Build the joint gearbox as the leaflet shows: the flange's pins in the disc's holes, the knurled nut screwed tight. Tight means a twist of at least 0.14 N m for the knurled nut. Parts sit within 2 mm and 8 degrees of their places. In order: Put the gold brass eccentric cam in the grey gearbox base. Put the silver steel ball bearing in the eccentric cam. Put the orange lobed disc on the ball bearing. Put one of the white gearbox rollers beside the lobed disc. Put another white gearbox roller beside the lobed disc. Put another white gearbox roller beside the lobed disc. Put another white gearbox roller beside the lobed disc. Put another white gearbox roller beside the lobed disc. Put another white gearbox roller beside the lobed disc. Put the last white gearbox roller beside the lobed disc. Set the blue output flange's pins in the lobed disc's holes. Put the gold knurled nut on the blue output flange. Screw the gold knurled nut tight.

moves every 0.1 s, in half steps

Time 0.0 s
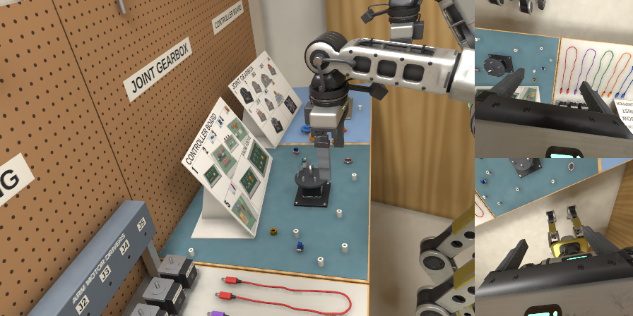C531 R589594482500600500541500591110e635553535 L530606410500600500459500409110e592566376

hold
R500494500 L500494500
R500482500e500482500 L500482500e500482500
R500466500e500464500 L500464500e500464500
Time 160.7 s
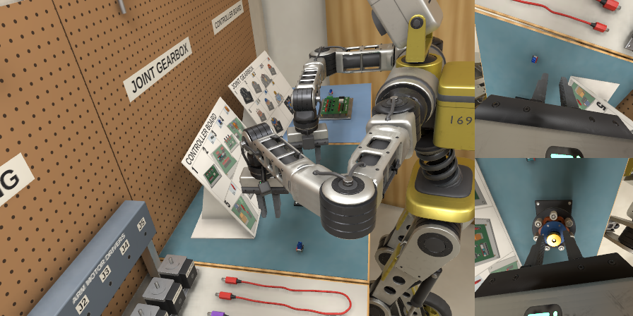C531 R528658488500600500600500493036e553602555 L495654433500600500403500524023e528601369

R500498500500396500500
R500498500500396500500
R500500500500396500500
R500500500500398500500
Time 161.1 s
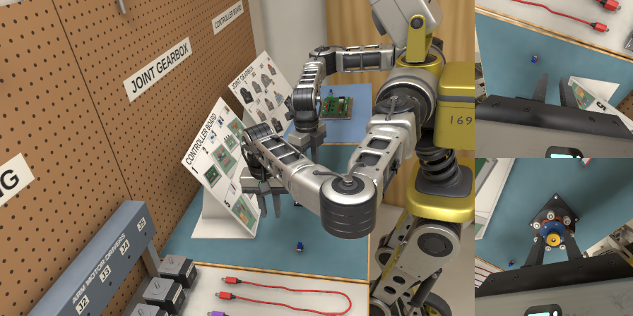C531 R528658488500600500576500565036e553602555 L495654433500600500403500524023e528601369

R500500500500398500500
R500500500500396500500
R500500500500396500500
R500500500500396500500
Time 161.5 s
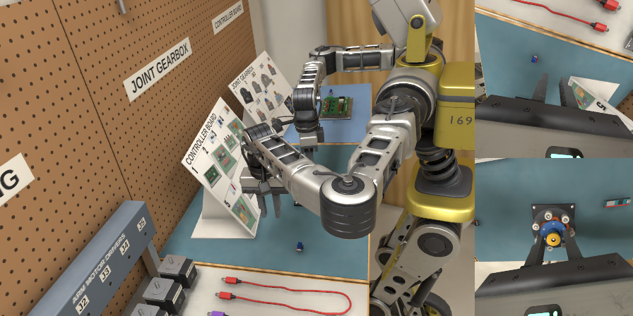C531 R528658488500600500498500600036e553602555 L495654433500600500403500524023e528601369

R500500500500396500500
R500500500502396499500
R500500500502396499500
R500500500500404500500
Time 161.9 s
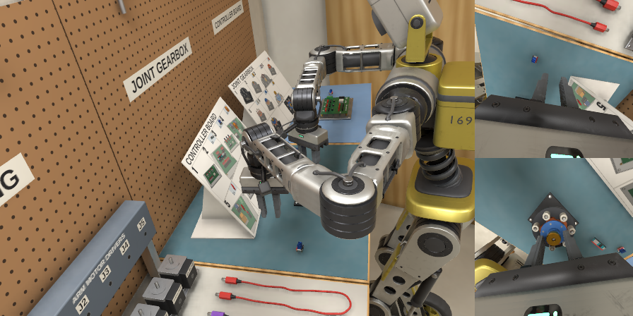C531 R528658488500600500428500570036e553601555 L495654433500600500403500524023e528601369

R500500500500440500500
R500500500500478500500
hold
R500502500500502500464
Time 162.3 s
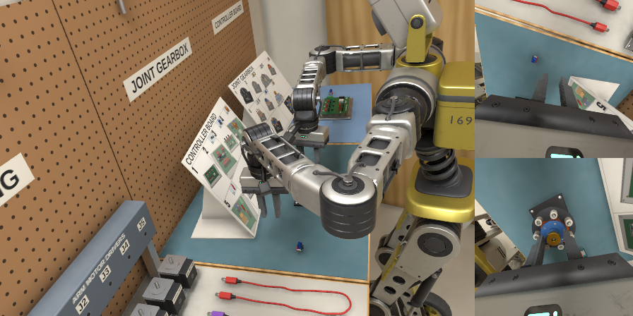C531 R528658488500600500412500548036e553601555 L495654433500600500403500524023e528601369

hold
hold
hold
R500502500500506500500
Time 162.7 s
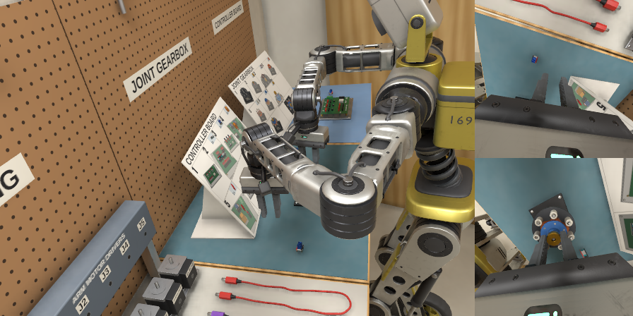C531 R528658488500600500413500548026e553601555 L495654433500600500403500524023e528601369

R500502500500544500500
R500502500500584500500
R500502500500602500500
R498502501500606500500
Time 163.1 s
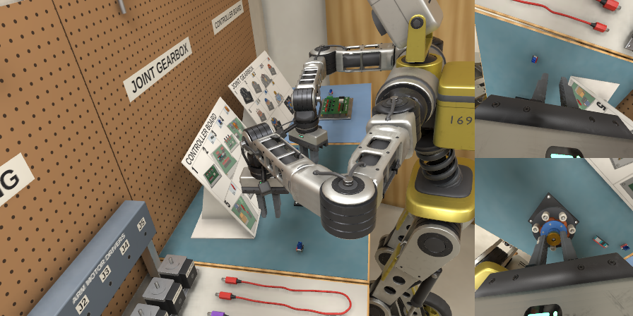C531 R528658487500600500440500580026e553601555 L495654433500600500403500524023e528601369

R498502501500606500500e501508502
R498502501500606500500
R498502501501606502500
R499502503501604502500
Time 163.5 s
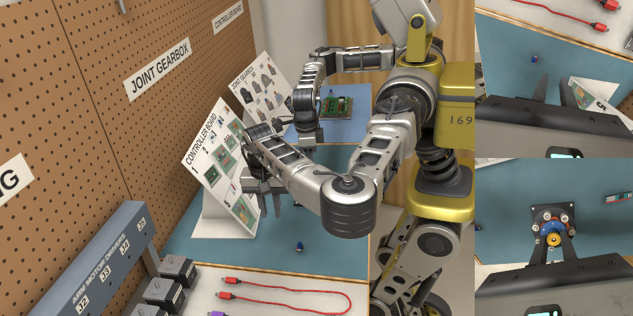C531 R528658487500600500525500597026e553602555 L495654433500600500403500524023e528601369

R499502503500604500500
R499500503500606500500
R499500503500606500500
R499500503500606500500
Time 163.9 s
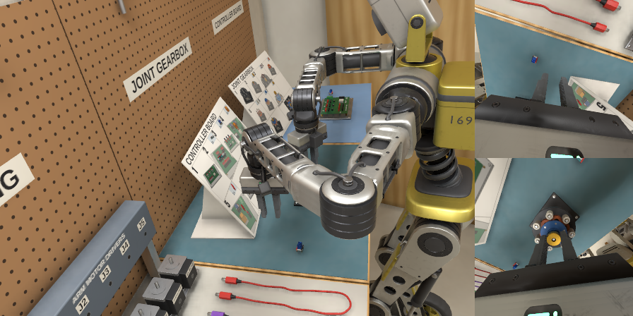C531 R528658487500600500586500551026e553602555 L495654433500600500403500524023e528601369

R499500503500606500500
R499500503501606502500
R499500503502606499500
R499500503502606499500
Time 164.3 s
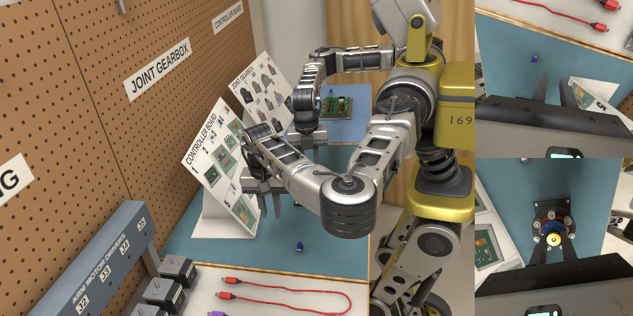C531 R528658487500600500597500474026e553603555 L495654433500600500403500524023e528601369

R501500502500606500500
R501500502501606502500e501508502
R501500502502606499500
R501500502500604500500
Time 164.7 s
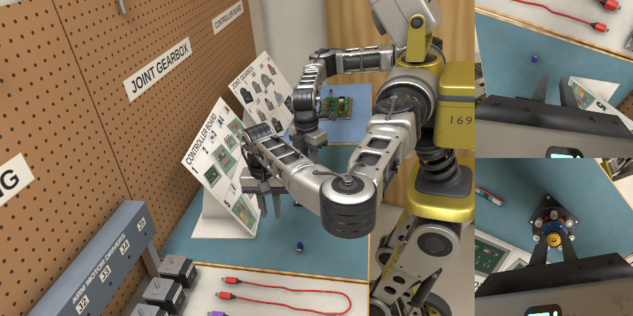C531 R528658487500600500549500413025e553604555 L495654433500600500403500524023e528601369

R501500502500604500500
R501500502500606500500
R501500502500606500500
R501500502500606500500
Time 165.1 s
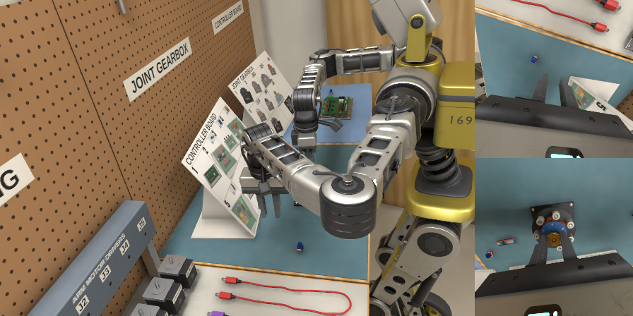C531 R528659487500600499473499404025e553604555 L495654433500600500403500524023e528601369

R501500502502606499500
R501500502500598500500
R501500502500562500500
hold
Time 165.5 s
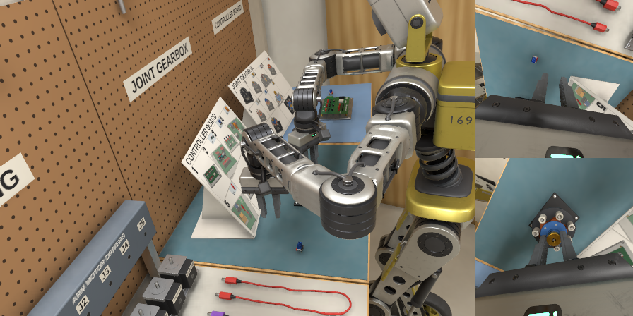C531 R528659487499600500420499440025e553605555 L495654433500600500403500524023e528601369

hold
R501500502
R501500502499508498500
R501500502499544498500
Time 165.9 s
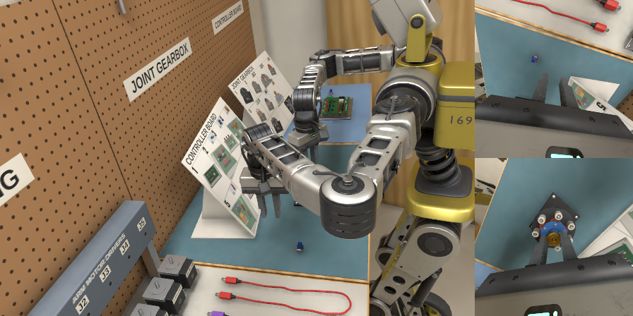C531 R528659487500600499418499443025e553605555 L495654433500600500403500524023e528601369

R501500502502576499500
R501500502502558499500
R501500502500524500500
hold
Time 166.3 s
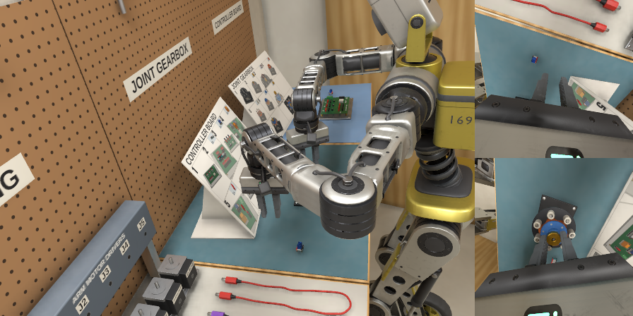C531 R527659488500600500403500477025e553605555 L495654433500600500403500524023e528601369

hold
R500500500500502500511
hold
hold
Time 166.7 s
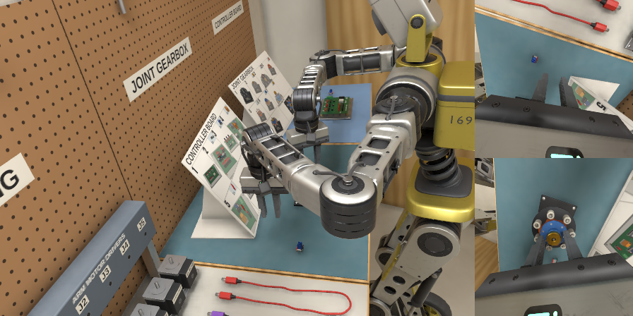C531 R528659488500600500403500477036e553605555 L495654433500600500403500524023e528601369

hold
R500500500500494500500
R500500500500456500500
R500500500500414500500
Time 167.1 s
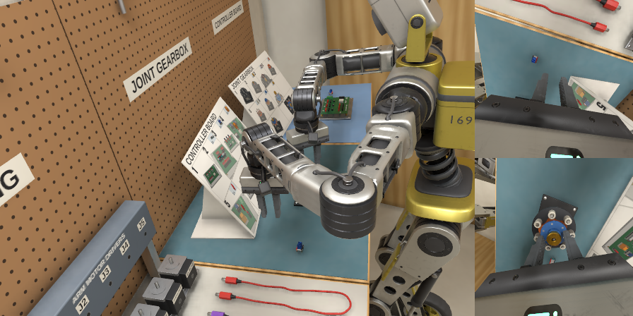C531 R528659488500600500406500465036e553605555 L495654433500600500403500524023e528601369

R500500500500396500500
R500500500500392500500
R500500500500392500500
R500500500500392500500
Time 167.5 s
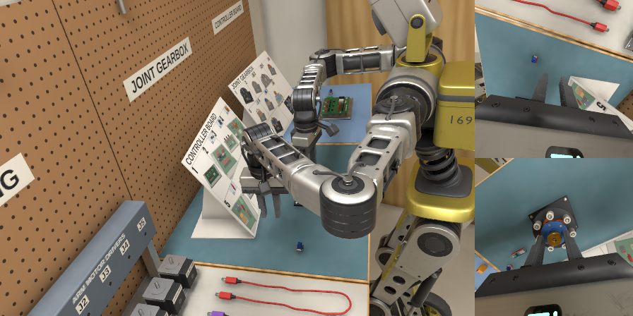C531 R528659488500600500460500408036e553604555 L495654433500600500403500524023e528601369

R500500500500392500500
R500500500500392500500
R500500500500392500500
R500500500500392500500
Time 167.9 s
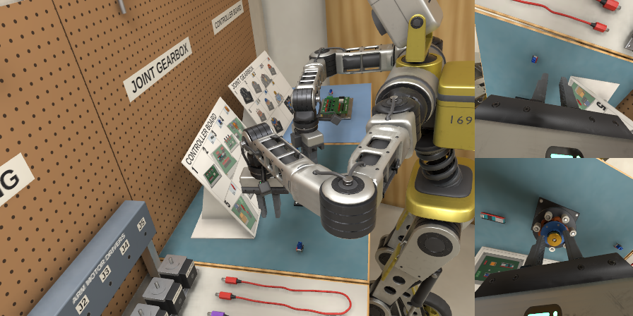C531 R528659488500600500539500408036e553603555 L495654433500600500403500524023e528601369

R500500500500392500500
R500500500500398500500
R500500500500436500500
R500500500500478500500
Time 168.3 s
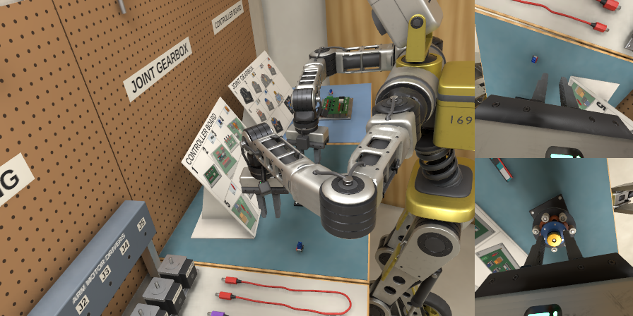C531 R528659488500600500587500451036e553603555 L495654433500600500403500524023e528601369

hold
R500500500500500500464
hold
hold
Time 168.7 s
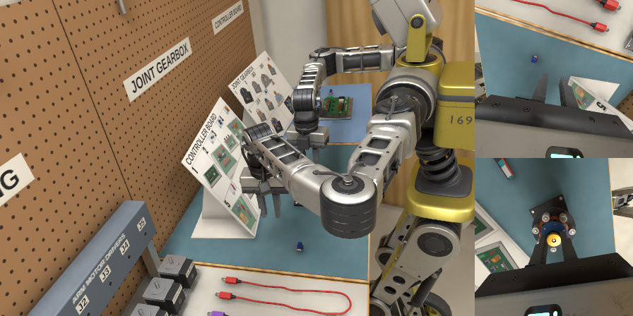C531 R528659488500600500589500454026e553603555 L495654433500600500403500524023e528601369

hold
R500502500500506500500
R500502500500534500500
R500500500500566500500
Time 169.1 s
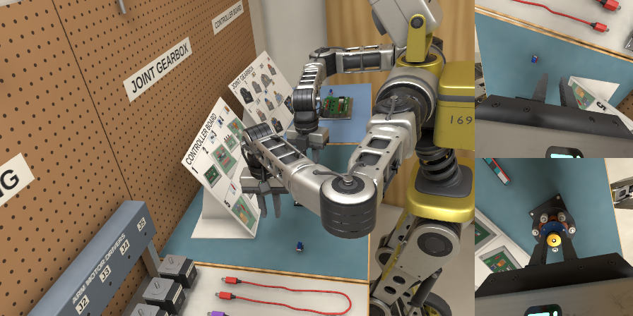C531 R528659488500600500580500440026e553603555 L495654433500600500403500524023e528601369

R500500500500580500500
R500500500500576500500
R498500501500550500500
hold
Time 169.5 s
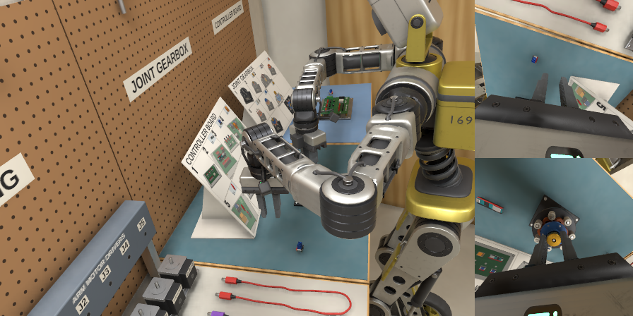C531 R528659487500600500548500412026e553603555 L495654433500600500403500524023e528601369

hold
hold
R500500500500500500510
hold
hold
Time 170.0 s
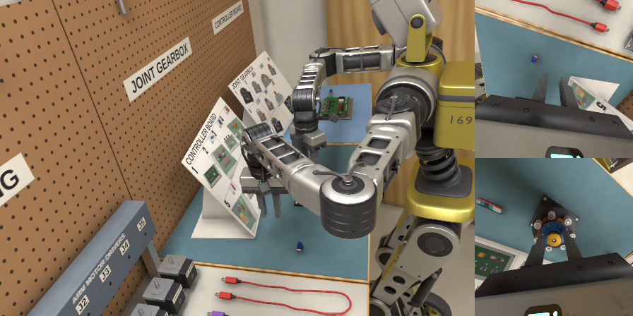C531 R528659487500600500547500412036e553603555 L495654433500600500403500524023e528601369

R500500500
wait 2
R501466502
R503432505
R505420513e505466509
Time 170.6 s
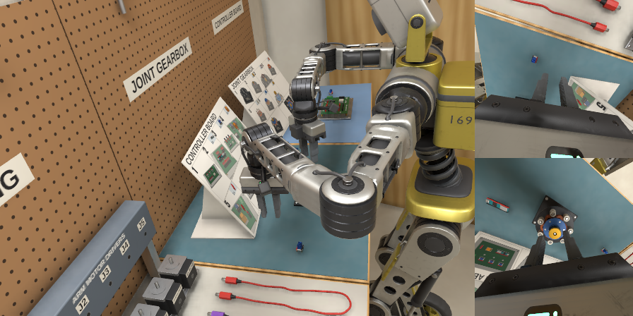C531 R528649488500600500547500412036e553599556 L495654433500600500403500524023e528601369

R508424523 Le500502500
R511426528
R512432530
R508460518
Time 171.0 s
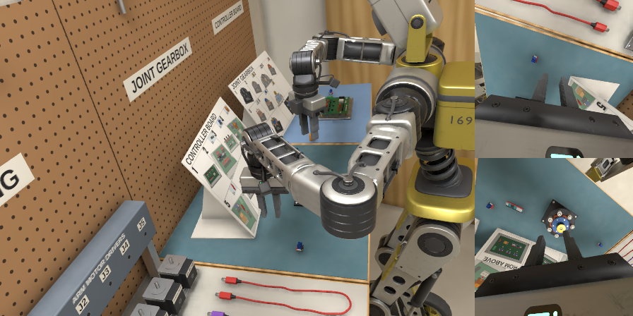C531 R530634494500600500547500412036e556592560 L495654433500600500403500524023e528601369

R501486506
hold
hold
hold
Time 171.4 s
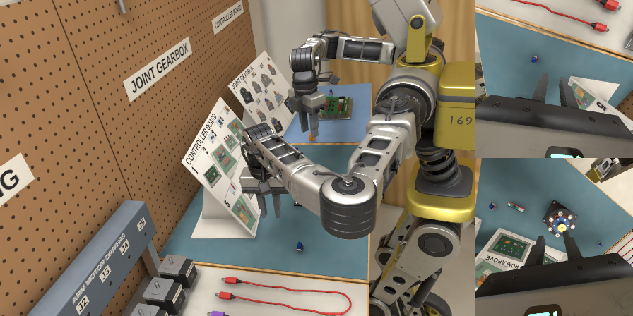C531 R530634495500600500547500412036e556591561 L495654433500600500403500524023e528601369

hold
hold
hold
hold
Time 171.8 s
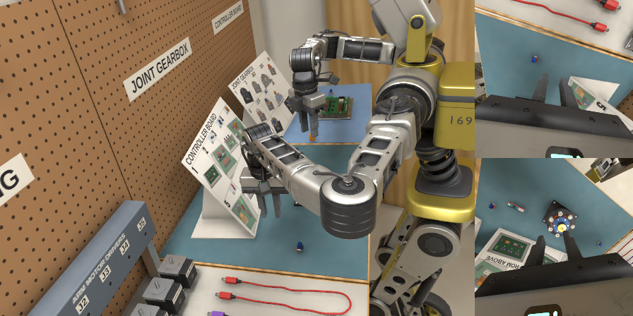C531 R530634495500600500547500412036e556591561 L495654433500600500403500524023e528601369

done
